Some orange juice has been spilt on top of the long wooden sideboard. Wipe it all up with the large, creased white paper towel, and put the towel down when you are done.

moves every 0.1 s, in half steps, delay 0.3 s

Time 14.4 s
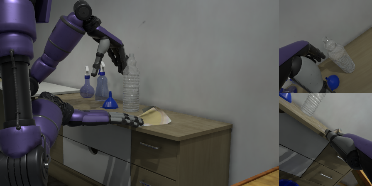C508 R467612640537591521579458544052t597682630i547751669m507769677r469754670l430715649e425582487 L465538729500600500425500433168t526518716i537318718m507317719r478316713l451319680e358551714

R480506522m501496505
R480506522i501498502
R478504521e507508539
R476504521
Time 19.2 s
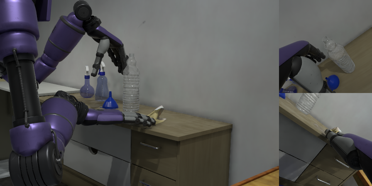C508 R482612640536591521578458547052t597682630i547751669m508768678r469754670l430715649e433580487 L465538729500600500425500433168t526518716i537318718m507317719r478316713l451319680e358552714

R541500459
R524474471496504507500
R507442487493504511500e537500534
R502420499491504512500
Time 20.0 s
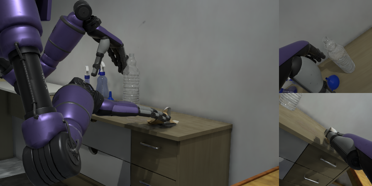C508 R494599628529594518581466547050t597682630i547751670m506765682r469754670l430715649e446572477 L465538729500600500425500433168t526518716i537318718m507317719r478316713l451319680e358551714

hold
R500498498
hold
R501500502
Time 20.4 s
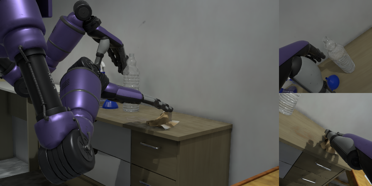C508 R494588628522597513584474548052t597682630i547751670m507768679r469754670l430715649e454573486 L465538729500600500425500433168t526518716i537318718m507317719r478316713l451319680e358552714

R517512521503496497500
R535528542504492491500
R546540555507490489500e521496514
R545542557509490488500
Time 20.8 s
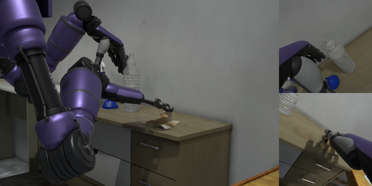C508 R495589629523596514583473549052t597682630i547751670m508768679r469754670l430715649e454573487 L465538729500600500425500433168t526518716i537318718m507317719r478316713l451319680e358552714

R536540544511490488500
R526542529513492491500
R515546514512496493500e489500487
R507550506510500492500
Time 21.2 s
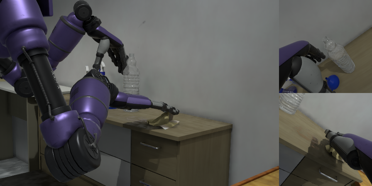C508 R506598641529594517577467554052t597682630i547751670m508768679r469754670l430715649e457573490 L466538729500600500425500433168t526518716i537318718m507317719r478316713l451319680e358552714

R501548502510500494500
R498544501507500496500
R487526501e488508507
R472510503502500499500
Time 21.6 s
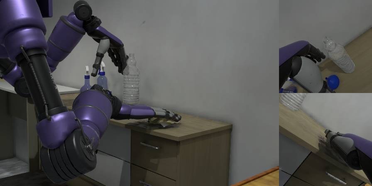C508 R509608645533592522574460554052t597682630i547751670m508768678r469754670l430715649e455573487 L466538729500600500425500433168t526518716i537318718m507317719r478316713l451319680e358552714

R458504502
R447502499
R435502498m500498503
R426502498m500497503e473516518
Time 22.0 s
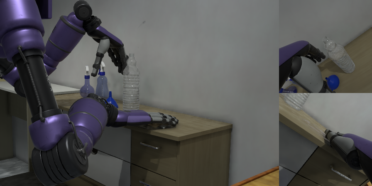C508 R506613646535590525573457553053t597682630i547752669m507770677r469754670l430715649e450575485 L466538729500600500425500433168t526518716i537318718m507317719r478316713l451319680e358552714

R426500500
R427500502m501497503
R431502513
R436504523e478520546
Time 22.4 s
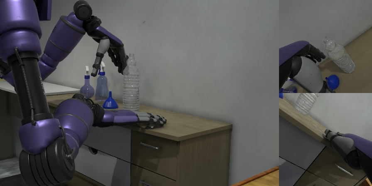C508 R492612646535590526573456552052t597682630i547751669m507769678r469754670l430715649e441578485 L465538729500600500425500433168t526518716i537318718m507317719r478316713l451319680e359552714

R453504523
R470504519
R479504519
R478502521
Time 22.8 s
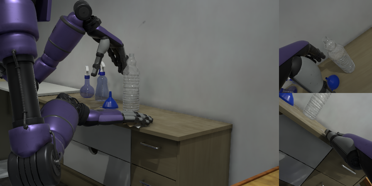C508 R478612649536590526573456552052t597682630i547751669m507768678r469754670l430715649e432582489 L465538729500600500425500433168t526518716i537318718m507317719r478316713l451319680e358551714

R480502520
R482502520
R486502523e510508540
R488502524
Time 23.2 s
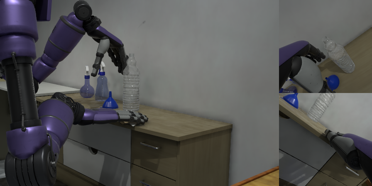C508 R473613654536590525573456552052t597682630i547751669m507769677r469754670l430715649e428584494 L465538729500600500425500433168t526518716i537318718m507317719r478316713l451319680e358552714

R492502525m502497504
R494502525
R495502528
R494502530i499500500
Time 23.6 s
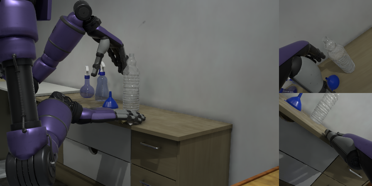C508 R471613659536590525573456552052t597682630i547751669m507769677r469754670l430715649e426586500 L466538729500600500425500433168t526518716i537318718m507317719r478316713l451319680e358552714

R493500529m502496505
R491502529e513504545
R488502530
R486502530i501500500m502495505
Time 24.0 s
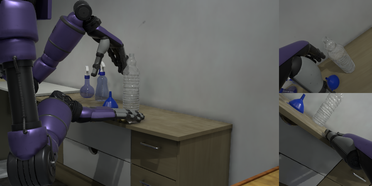C508 R470613665536590525573456552052t597682630i547751669m507769678r469754670l430715649e425587506 L465538729500600500425500433168t526518716i537318718m507317719r478316713l451319680e358552714

R481502524
R477502519m503496505
R472502503
R470502488e503500503
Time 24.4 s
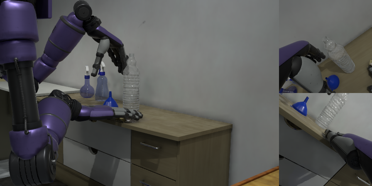C508 R468612672536590525574456552052t597682630i547751669m507769678r469754670l430715649e424589514 L465538729500600500425500433168t526518716i537318718m507317719r478316713l451319680e358552714

R472502480m502495505
R476504479
R478504482m500495504
R478506482
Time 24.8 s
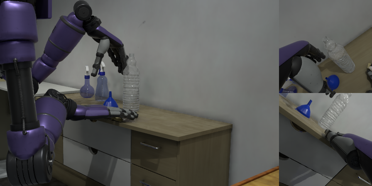C508 R462612672536590525573456552052t597682630i547751669m509769679r469754670l430715649e421589515 L465538729500600500425500433168t526518716i537318718m507317719r478316713l451319680e358552714

R480506480m499495504
R481504479
R483504477m498495506
R488504476
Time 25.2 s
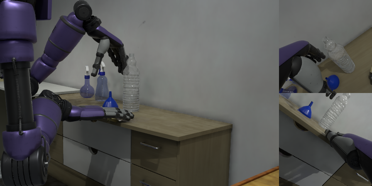C508 R457613668535590526573456553052t597682630i547751669m510769677r469754670l430715649e418589511 L465538729500600500425500433168t526518716i537318718m507317719r478316713l451319680e358552714

R498504475m498496506e514496493
R507504473
R515504473
R517504473m497495506
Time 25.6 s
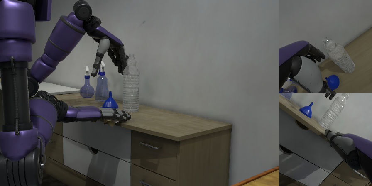C508 R454613664535590526573456553052t597682630i547751669m509769677r469754670l430715649e416589507 L465538729500600500425500433168t526518716i537318718m507317719r478316713l451319680e358552714

R519504476
R520504478
R522504479m496495506
R521504476e523498500
